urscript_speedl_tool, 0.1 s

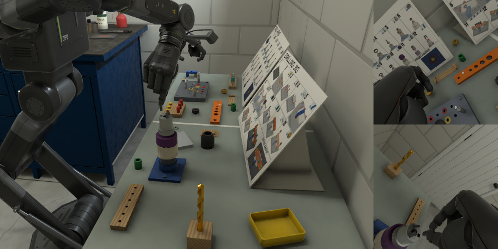R -67 312 745, -21 97 -8, -14 -12 -98, 0, tips 15 39 125, 16 55 126, 7 45 64, -10 42 57, -22 41 52. L 12 363 1262, 0 100 -1, -99 0 14, 33, tips 15 -14 108, 16 -80 109, 6 -44 74, -10 -41 66, -22 -40 60. Base. Camera 1334, 0 46 89, 100 1 0

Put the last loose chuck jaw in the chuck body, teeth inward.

speedl(in_tool([-0.007, 0.007, 0.002, 0.00, 0.00, 0.00]), a=5) # right
rq_move(255) # right
set_thumb([0.000, 0.000, 0.000]) # right
set_index([0.000, 0.000, 0.000]) # right
set_middle([0.000, 0.000, 0.000]) # right
set_ring([0.000, 0.000, 0.000]) # right
set_little([0.000, 0.000, 0.000]) # right
speedl(in_tool([0.000, 0.000, 0.000, 0.00, 0.00, 0.00]), a=5) # left
rq_move(168) # left
set_thumb([0.000, 0.000, 0.000]) # left
set_index([0.000, 0.000, 0.000]) # left
set_middle([0.000, 0.000, 0.000]) # left
set_ring([0.000, 0.000, 0.000]) # left
set_little([0.000, 0.000, 0.000]) # left
set_base([0.000, 0.000, 0.00])
